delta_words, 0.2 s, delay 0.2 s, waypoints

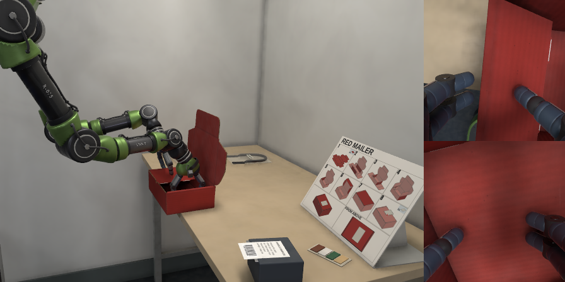R -82 534 1292, 0 100 0, -96 0 -27, 66, tips 0 -42 146, 12 41 147, -12 41 147. L -168 471 1424, 26 96 11, 40 0 -92, 42, tips 0 30 145, 12 -30 146, -12 -29 146. Base. Camera 553, 0 24 97, 100 -2 0

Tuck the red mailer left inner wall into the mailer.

R left 2 down 12 near 2 tipaway 0 open 4t500497500i500501501m500501501 L right 1 down 15 tipaway 1 tipleft 1 open 1t500501500i500500500m500500500 B500500500
